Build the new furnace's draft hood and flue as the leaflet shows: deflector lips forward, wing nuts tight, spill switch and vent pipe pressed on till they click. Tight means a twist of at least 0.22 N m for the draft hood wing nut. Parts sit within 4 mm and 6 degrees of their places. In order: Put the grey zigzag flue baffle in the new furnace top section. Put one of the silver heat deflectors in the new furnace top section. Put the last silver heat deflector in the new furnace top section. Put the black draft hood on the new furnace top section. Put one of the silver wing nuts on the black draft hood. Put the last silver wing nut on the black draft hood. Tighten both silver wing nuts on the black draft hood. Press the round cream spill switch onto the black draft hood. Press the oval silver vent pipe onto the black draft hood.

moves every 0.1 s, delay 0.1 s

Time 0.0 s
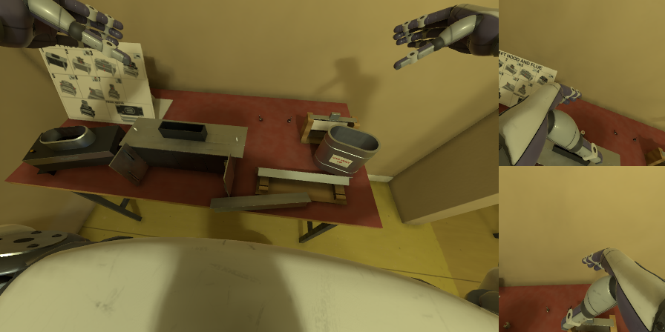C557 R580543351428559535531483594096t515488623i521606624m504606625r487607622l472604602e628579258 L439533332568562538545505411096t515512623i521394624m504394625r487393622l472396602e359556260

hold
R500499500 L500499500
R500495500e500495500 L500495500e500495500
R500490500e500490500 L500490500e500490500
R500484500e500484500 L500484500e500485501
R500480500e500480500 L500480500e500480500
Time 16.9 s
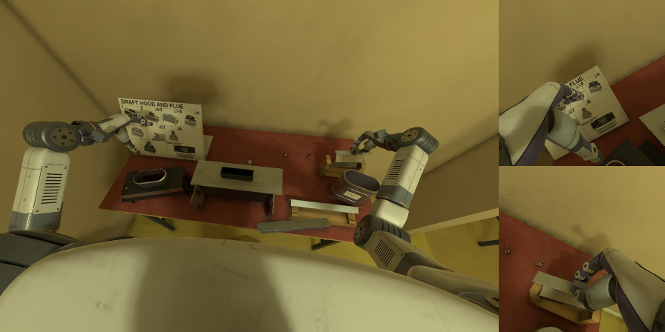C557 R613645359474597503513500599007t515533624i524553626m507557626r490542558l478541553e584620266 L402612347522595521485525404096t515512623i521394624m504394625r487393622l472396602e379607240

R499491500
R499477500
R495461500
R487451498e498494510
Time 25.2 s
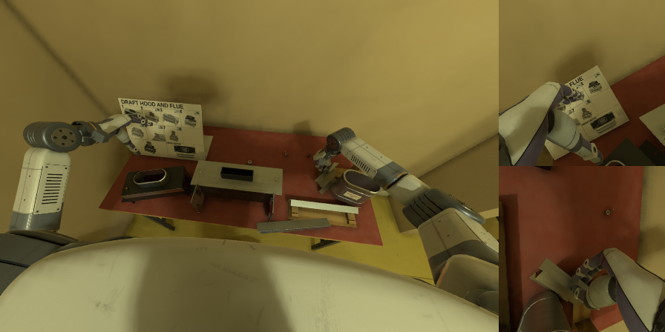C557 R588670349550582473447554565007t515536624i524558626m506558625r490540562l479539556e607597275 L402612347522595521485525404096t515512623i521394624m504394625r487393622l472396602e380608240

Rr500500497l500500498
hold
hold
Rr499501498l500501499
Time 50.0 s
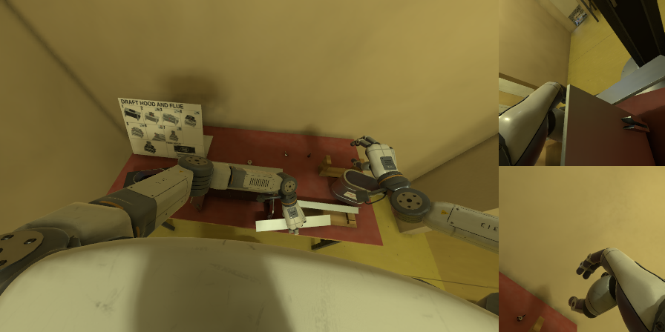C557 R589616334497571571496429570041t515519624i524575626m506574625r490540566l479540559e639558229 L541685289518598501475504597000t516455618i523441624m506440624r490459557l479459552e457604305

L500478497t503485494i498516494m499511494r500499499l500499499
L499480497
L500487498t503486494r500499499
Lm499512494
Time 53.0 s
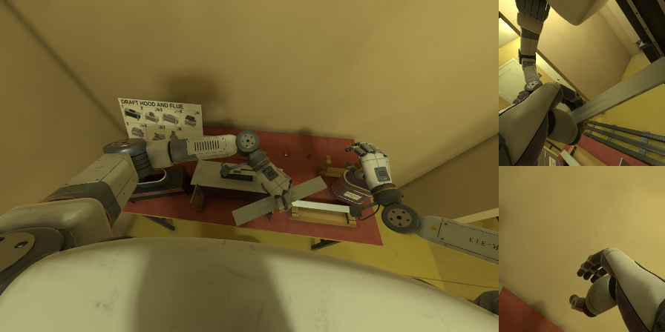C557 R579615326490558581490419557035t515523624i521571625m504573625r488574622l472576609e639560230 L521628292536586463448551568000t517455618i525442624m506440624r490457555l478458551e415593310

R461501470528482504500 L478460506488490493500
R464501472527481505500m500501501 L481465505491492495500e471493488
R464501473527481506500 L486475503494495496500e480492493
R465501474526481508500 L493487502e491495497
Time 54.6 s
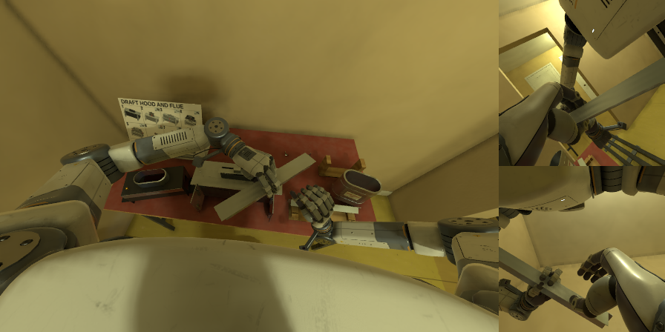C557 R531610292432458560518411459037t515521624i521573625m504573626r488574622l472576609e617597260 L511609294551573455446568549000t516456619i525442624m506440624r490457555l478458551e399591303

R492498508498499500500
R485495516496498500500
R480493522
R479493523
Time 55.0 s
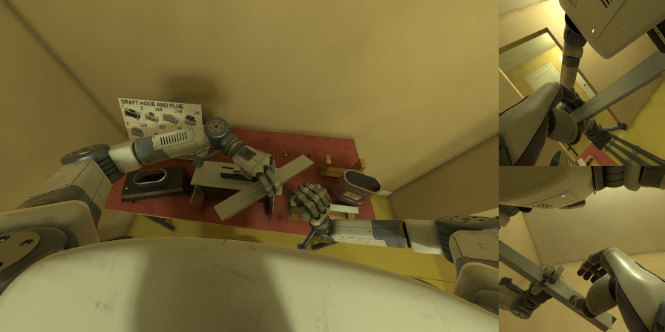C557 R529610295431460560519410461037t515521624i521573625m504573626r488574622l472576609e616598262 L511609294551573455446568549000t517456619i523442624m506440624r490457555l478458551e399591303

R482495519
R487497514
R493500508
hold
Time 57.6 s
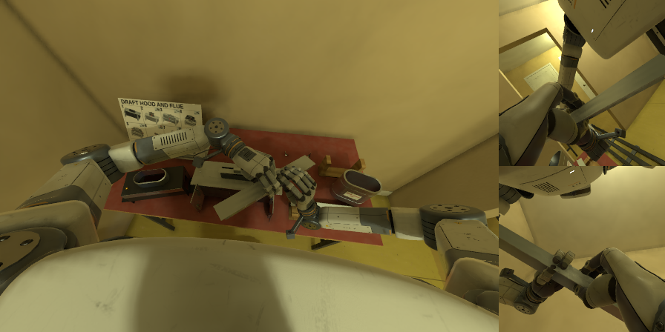C557 R520606304430461560518409463000t518541622i522555625m504551624r487549622l472552609e611599268 L511609294551573455446568549001t517456619i522441625m506440624r490457555l478458551e400591303

Lt500504501i499497500m500496500
Lt499514502i499491499m500490499r500501502l500501501
Rt501530484 Lt499533504i500479500m500479500r500502506l501503503
L500500500t499538503i501474499m500473499r500501504l500502504
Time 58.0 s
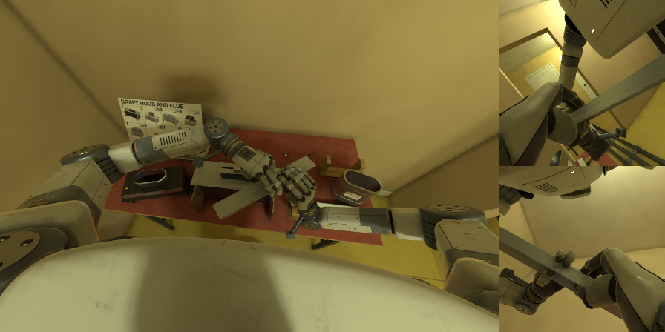C557 R520606304430461560518409462000t518542622i522555625m503551623r487549622l473551609e611599268 L511609294551573455446568549012t516462620i521435625m506434625r490457556l478458551e399591303

Lt499524502i502483500m500482500r500503504l501502506
Lm500493500r500501505
Ll501500504
Lm500501501l500500502
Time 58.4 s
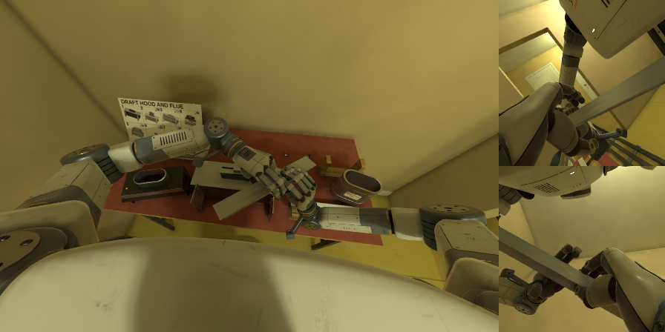C557 R520606304430461560518409462000t517541622i522555625m503551624r487549622l472551609e611599268 L511609294551573455445568549069t515495624i523411625m506410624r490461562l479461557e399591303

Rt500530484l502498499 Lr500500502l500500502
L498497502
L494491505r500500501
L488483510
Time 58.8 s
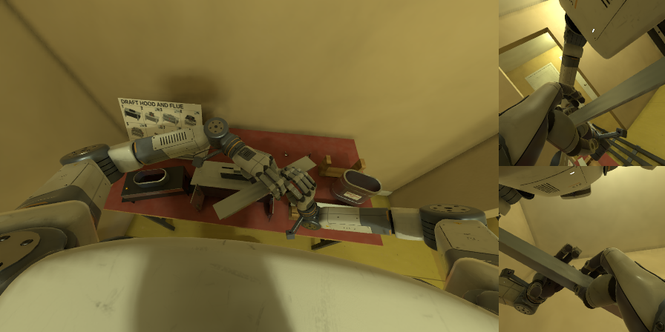C557 R520606304431461560518409462000t517541622i522555625m503551624r487549622l473551609e611599268 L511609295551573455445568549069t515495624i523412625m506411625r490460566l478461559e399590303

Rt499529485m502491495 L484476514
L482474516
L482474516
L487481512e493487502
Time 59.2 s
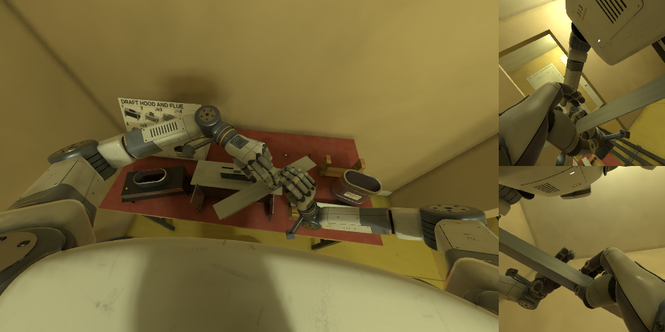C557 R520606304430461560518409462000t517541622i522555625m506551624r487549622l473551609e611599268 L505601299551573455445568549069t515495624i523412625m506411625r490460566l479461560e396586303

L493490506
hold
hold
hold
hold
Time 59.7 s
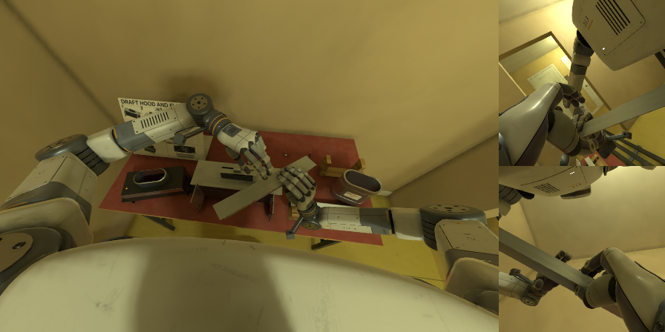C557 R520606304431461560518409462000t517541622i522555625m506551624r487549622l473551609e611599268 L502596302551573455445568549069t515495624i523412625m506411625r490460566l479461560e394583303

R493509498493505497500 L486502506500494502500t500511500i501489500m500489500
R485518497487509494500 L471504512501488503500t501517499i500483499m500482500
R480523495482512491500 L456507517501480505500i500486499
R480521495481512491500 L449507518501475506500i500493499e448475454
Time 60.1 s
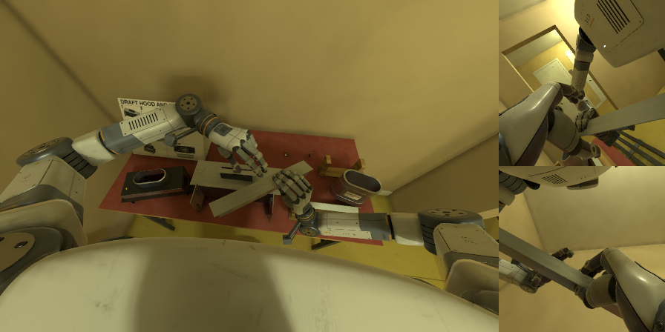C557 R516611304434471569511405471000t517541622i522555625m506551624r487549622l473551609e611600265 L495597305553575461439566543095t515508624i524398625m507398626r490460566l479461560e388582299

R482519495480512491500 L446508520501471507500e449468448
R484518496479512492500t498528486l502498499 L448508521500469508500e454464445
R485517497478512492500 L450508521499468508500
R485517497478511493500e494512489 L452507520498468508500
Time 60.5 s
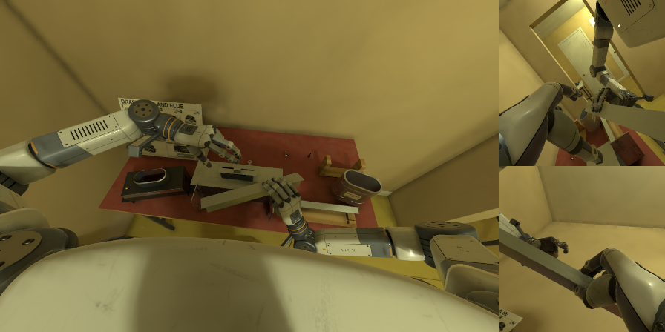C557 R510620303445500583497400497000t517541622i522554625m506551624r487549622l474552609e611605260 L475600314557581483421559516096t516512623i524394624m507393625r490460566l479461560e369571280

R485516497478510494500 L454507518498468508500
R484516498478510495500 L455508518497468508500
R485516499477510496500 L456507519496468507500
R485516499477510497500 L457507519495468506500
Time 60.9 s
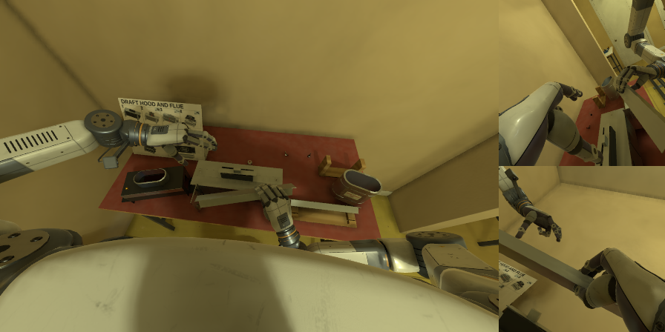C557 R505627303458529586490404528000t517541622i522554625m506551624r487549622l474552609e608610255 L457603323551586504416550477096t516512623i524394624m507393625r490460566l479461560e360556261

R485517499477510497500 L457507519495468506500
R484518499477510498500e477518495 L456508520494468506500
R484518500476509499500 L454508520494468505500
R484519500477508500500 L453508521493468504500
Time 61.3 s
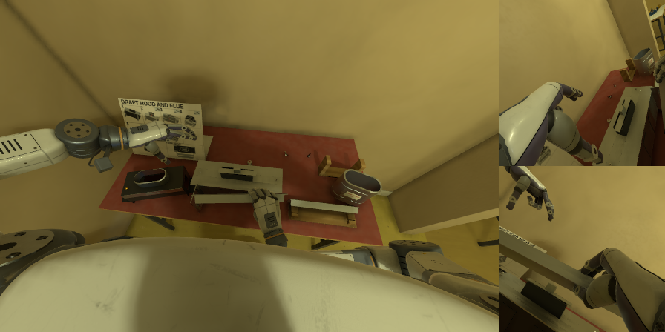C557 R499637302472559575493420560000t517541622i522554625m506551624r487549622l474552609e597620252 L437607332538591517434540436096t516512623i524394624m507393625r490460566l479461560e358542248

R485519499479506501500 L458507519494472503500e504470497
R487517499483505501500 L464506517495477502500e506469505
R488516500485505501500 L466505516495479502500
R489518501486505501500 L464506517495479501500e513460519
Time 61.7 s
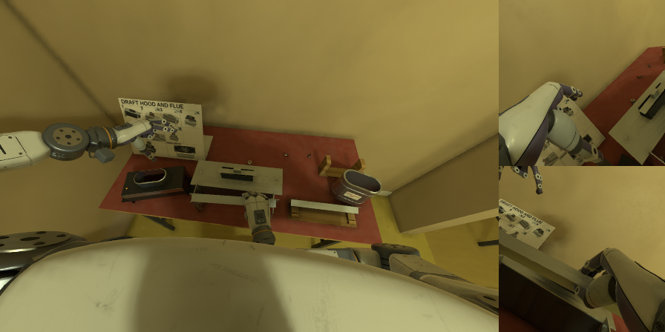C557 R494644301476575562498436577000t517541622i522555625m506551624r487549622l474552609e591623250 L423609338530593521456533417096t516512623i524394624m507393625r490460566l479461560e359533247

R490520501487504502500 L461506519495480501500
R494516500491502502500 L461506518495482500500
R497507500 L466505516496485500500
L478504510498490500500
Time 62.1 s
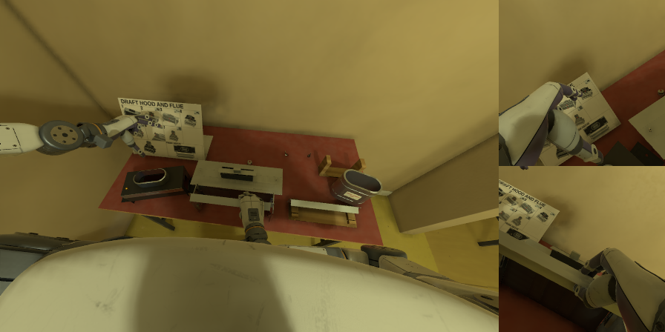C557 R491651301477583551503448586000t517541622i522555625m506551624r487549622l474552609e585627249 L406611346523595522481526405096t516512623i524394624m507393625r490460566l479461560e365519256

L490502504
hold
Rt498527487m499490494
hold
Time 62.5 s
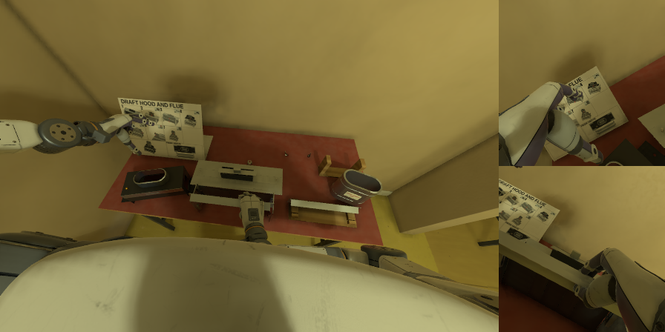C557 R490651301477583551503448586000t517541622i522554625m507551624r487549622l474552609e585627249 L404612347522595522484526405096t516512623i524394624m507393625r490460566l479461560e365518257

hold
R501502499501500500500
R502504498
R502505498501500499500
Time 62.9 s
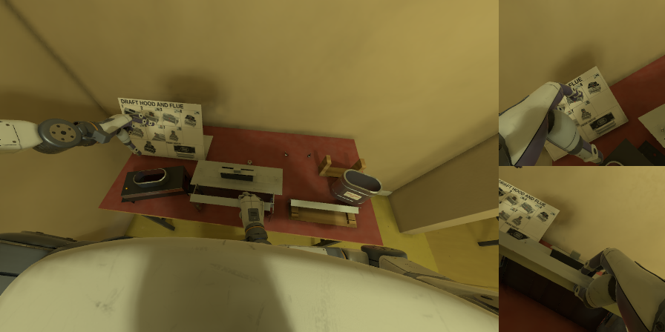C557 R491651301477582552503448585000t517541623i522554625m508551624r487549622l474552609e585627249 L404612347522595522484526405096t516512623i524394624m507393625r490460566l479461560e365518257

R501505499500500499500
R499505500500500499500e498499503
R498505500
R497504501
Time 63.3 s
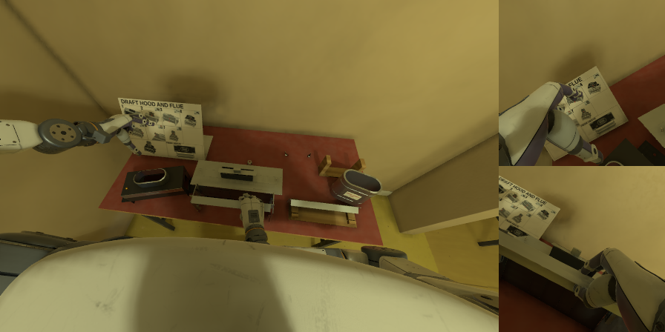C557 R491654301478583552502447585000t517541623i522554625m508551624r487549622l474552609e585627249 L404612347522595522484526405096t516512623i524394624m507393625r490460566l479461560e365518257

R497504500
R498503500t499527487i497479490m497489493l502498499
R499504500500500501500
R501506500
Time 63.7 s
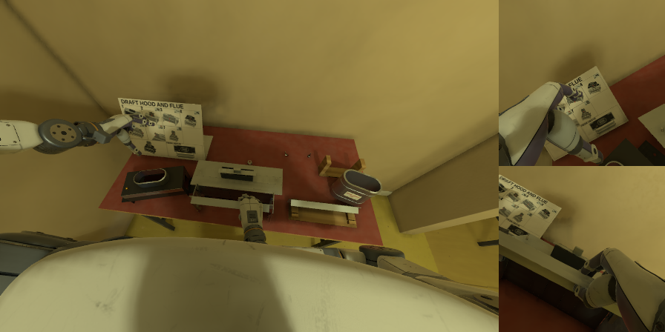C557 R490655301478583552502447585000t517541623i522554625m507551624r487549622l474552609e584627249 L404612347522595522484526405096t516512623i524394624m507393625r490460566l479461560e365518257

R501508500500500502500
R502511499500500502500
R502514499500500502500
R502517499500500502500
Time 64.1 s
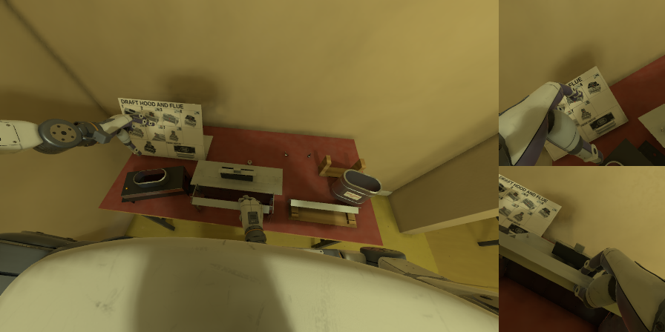C557 R490659301476582552503447585000t517541623i522554625m507551624r487549622l475552608e584627248 L404612347522595522484526405096t516512623i524394624m507393625r490460566l479461560e365518257

R501518500e499500500
R500519500
R500519501
R500520500
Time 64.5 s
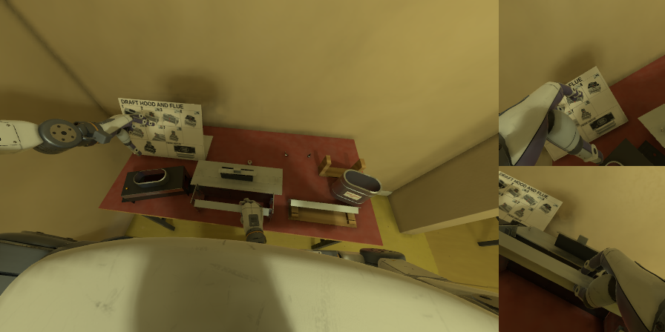C557 R491666301475582552504447585000t517541623i522554625m507551624r487549622l475552608e584627248 L404612347522595522484526405096t516512623i524394624m507393625r490460566l479461560e365518257

R500520499
R500519499
R500519499
R500519500e495502501
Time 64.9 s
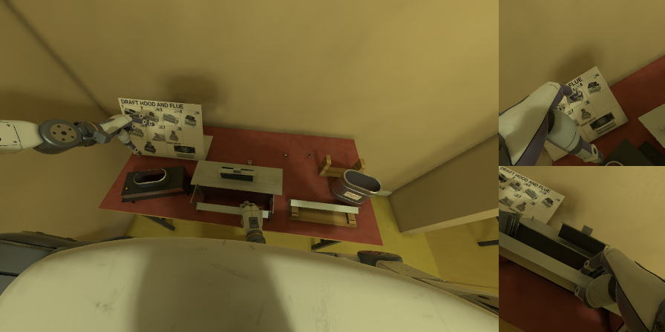C557 R491674301475582552504447585000t517541623i522554625m507551624r487549622l475552608e583628246 L404612347522595522484526405096t516512623i524394624m507393625r490460566l479461560e365518257

R500520500e494502502
R500519500e494502501
R500516500t500526488i497480491m498488493l500498499e494502499
R500510499e496501499
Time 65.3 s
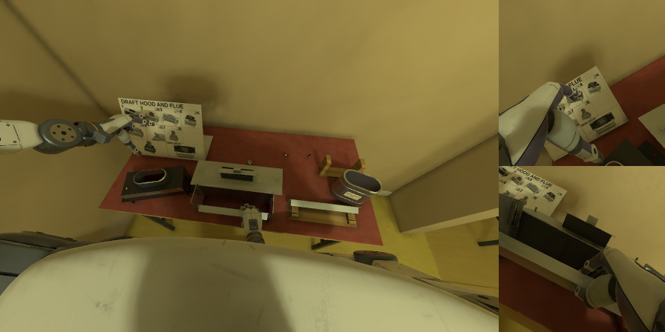C557 R491682301475582552504447585000t517541623i522554625m507551624r487549622l475552608e580629246 L404612347522595522484526405096t516512623i524394624m507393625r490460566l479461560e365518257

hold
hold
hold
R500499498t500514495i498489496m499494497l500499499
R500498497t500499500i500499500m500499500l499500500
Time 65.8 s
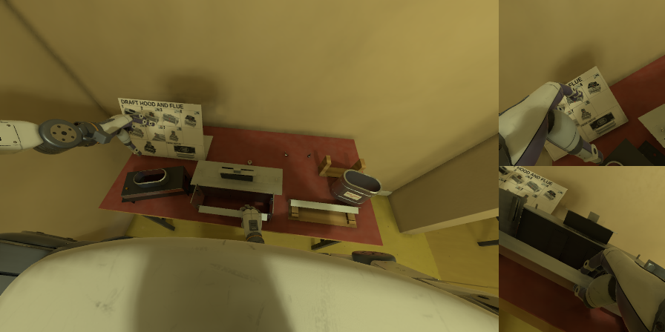C557 R490683301475582552504447585000t517541623i523555625m506551624r487549622l474552608e580629246 L404612347522595522484526405096t516512623i524394624m507393625r490460566l479461560e365518257

R500498496t500498500i500502500m500502500r500502500l500502500
R500496495t500496500i500503500m501504500r500505500l501503500
R499491493t499489501i500510500m501508499r500516500l500515501
R499484492t498477501i500518499m500524501r500520500l500525500
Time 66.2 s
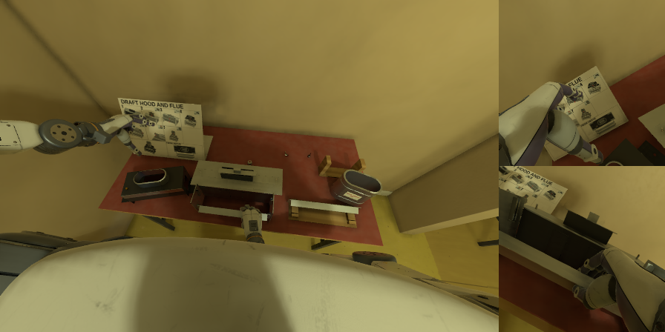C557 R491683300475582552504448585003t517538623i523559626m506554625r487551622l474554608e580629246 L404612347522595522484525405096t516512623i524394624m507393625r490460566l479461560e365518257

R498477491t498482501i499519498m500522499r501515500l499522500
R499472491t499490500i498512499m497518499r500510500l500512500
R499469491i498502500m498503500r500507500l499502500e506499499
R500468491i499497501m498498501e506498500
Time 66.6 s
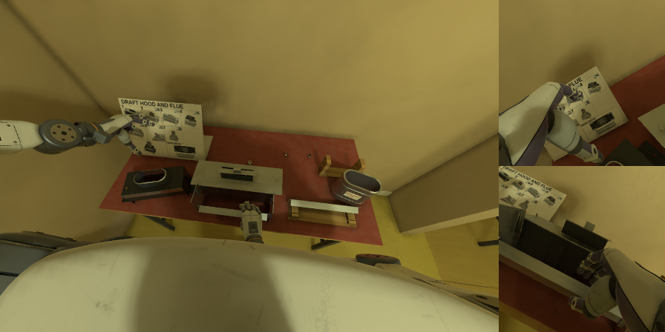C557 R490675297475582552504447585044t515519624i522578624m506578624r488571622l473579609e582629244 L404612347522595522484526405096t516512623i524394624m507393625r490460566l479461560e365518257

R503463495500500499500m499496501e508497502
R509457499500500498500e512494502
R520453502501501497500e520490504
R530454503500501497500e528486503
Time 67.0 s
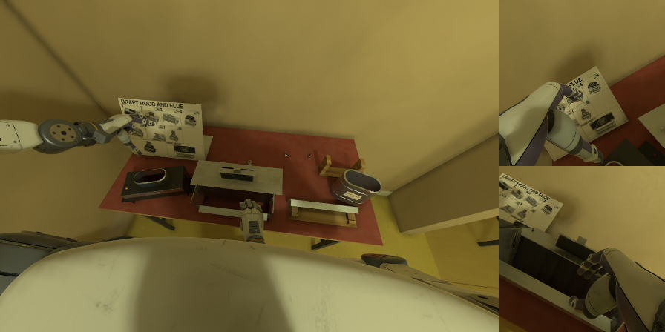C557 R492660295476582552504448585042t515519624i521575625m504576625r488576622l472578609e586627245 L404612347522595522484526405096t516512623i524394624m507393625r490460566l479461560e365518257

R543465504500501497500e539480501
R552479505500500496500e547473497
R557495506500500496500e551467493
R557507506500500496500e549464489
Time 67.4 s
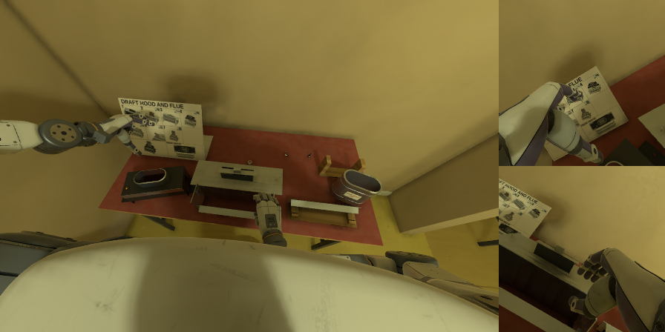C557 R507646296480583552502447585042t515519624i521575625m504575625r488576622l472578609e600620245 L404612347522595522484526405096t516512623i524394624m507393625r490460566l479461560e365518257

R556516506500501496500e543463487
R555521506500501495500e538464486
R554523506500501495500e532466487
R554525506500501495500e527469487
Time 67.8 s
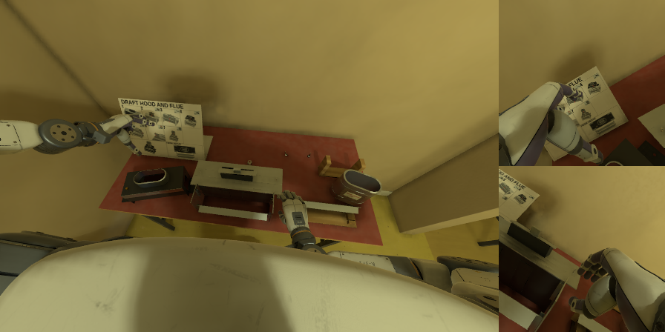C557 R529651299485584552499448585042t515519624i521575625m504575625r488576622l472578609e617606241 L404612347522595522484526405096t516512623i524394624m507393625r490460566l479461560e365518257

R555526505500501496500e523470488
R555527505500501496500
R554526505500500496500
R554524505499500496500
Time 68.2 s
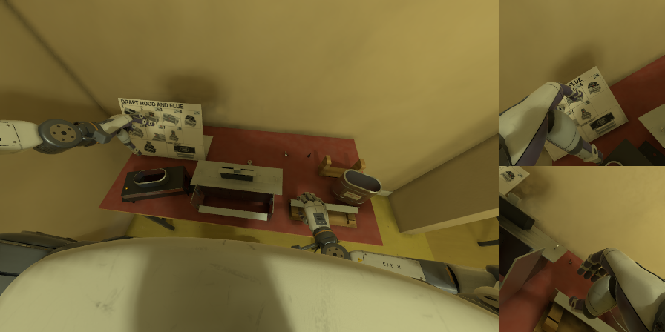C557 R553662301492585552497448585042t515519624i521575625m504575625r488576622l472578609e628592235 L404612347522595522484526405096t516512623i524394624m507393625r490460566l479461560e365518257

R552521505499501496500
R548517505
R542512504500501498500
R534507503500500498500e506486498
